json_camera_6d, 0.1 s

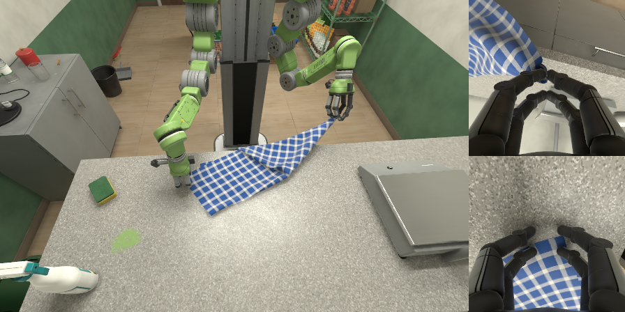R -194 88 826, -3 58 81, -18 -80 57, 30, tips 18 -23 146, 18 23 146, -18 23 147, -18 -24 147. L 434 -166 894, 4 93 36, 95 -14 26, 0, tips 18 5 147, 18 -9 147, -18 -5 148, -18 5 148. Camera 741, 0 -58 -81
{"right": {"position": [-0.194, 0.088, 0.826], "rotation": [-0.983, 0.129, -0.129, -0.180, -0.802, 0.570], "gripper": 0.030, "thumb": [0.018, -0.023, 0.146], "index": [0.018, 0.023, 0.146], "middle": [-0.018, 0.023, 0.147], "ring": [-0.018, -0.024, 0.147]}, "left": {"position": [0.434, -0.166, 0.894], "rotation": [-0.295, -0.335, 0.895, 0.955, -0.143, 0.262], "gripper": 0.000, "thumb": [0.018, 0.005, 0.147], "index": [0.018, -0.009, 0.147], "middle": [-0.018, -0.005, 0.148], "ring": [-0.018, 0.005, 0.148]}}

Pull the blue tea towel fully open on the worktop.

{"right": {"position": [-0.194, 0.090, 0.828], "rotation": [-0.983, 0.128, -0.132, -0.180, -0.801, 0.571], "gripper": 0.030, "thumb": [0.018, -0.022, 0.146], "index": [0.018, 0.023, 0.146], "middle": [-0.018, 0.024, 0.147], "ring": [-0.018, -0.023, 0.147]}, "left": {"position": [0.447, -0.168, 0.897], "rotation": [-0.295, -0.336, 0.894, 0.954, -0.147, 0.260], "gripper": 0.000, "thumb": [0.018, -0.007, 0.140], "index": [0.018, 0.010, 0.138], "middle": [-0.018, 0.016, 0.137], "ring": [-0.018, -0.016, 0.137]}}
